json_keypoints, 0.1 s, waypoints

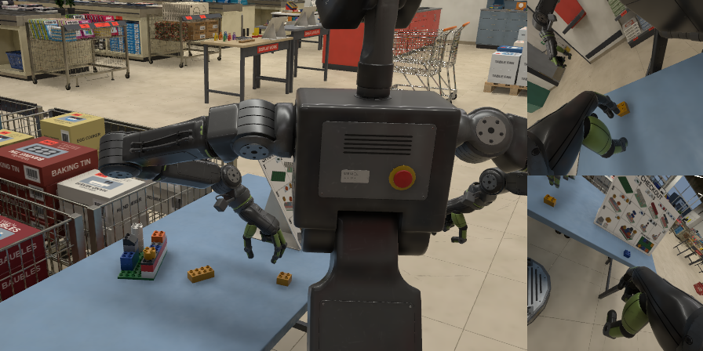R 310 -277 102, 0 0 -100, 71 71 0, 26, tips 16 18 106, 16 76 108, 6 43 74, -10 40 67, -21 39 60. L 255 202 68, 0 0 -100, 20 98 0, 47, tips 15 -16 124, 24 -78 125, 6 -77 125, -10 -40 66, -22 -39 60. Base. Camera -972 184 748, 94 2 -35, 2 -100 2
{"right": {"points": [310.5, -276.6, 221.7, 293.8, -292.8, 101.7, 326.5, -260.2, 101.7], "thumb": [16.0, 18.4, 106.3], "index": [16.4, 75.8, 107.6], "middle": [6.4, 43.3, 74.1], "ring": [-10.2, 40.4, 66.5], "little": [-21.2, 38.7, 59.7]}, "left": {"points": [255.4, 201.8, 187.6, 262.1, 234.5, 67.6, 248.8, 169.1, 67.6], "thumb": [15.1, -15.9, 124.1], "index": [23.8, -77.7, 125.5], "middle": [6.2, -77.4, 125.2], "ring": [-10.0, -40.1, 65.9], "little": [-21.6, -38.9, 59.6]}, "base": [0.0, 0.0, 0.000]}

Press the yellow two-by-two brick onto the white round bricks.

{"right": {"points": [310.6, -276.0, 222.0, 293.8, -292.4, 102.0, 326.9, -259.5, 101.9], "thumb": [16.9, 17.7, 106.0], "middle": [6.4, 43.3, 74.2], "ring": [-10.3, 40.4, 66.5], "little": [-21.8, 39.4, 59.0]}, "left": {"points": [241.0, 158.6, 176.4, 248.0, 191.2, 56.2, 233.5, 125.2, 56.5], "thumb": [15.3, -15.9, 124.0], "index": [23.8, -78.8, 125.4], "middle": [6.2, -78.1, 125.3], "ring": [-10.1, -40.1, 65.2], "little": [-21.4, -39.0, 59.6]}, "base": [0.0, 0.4, -0.001]}
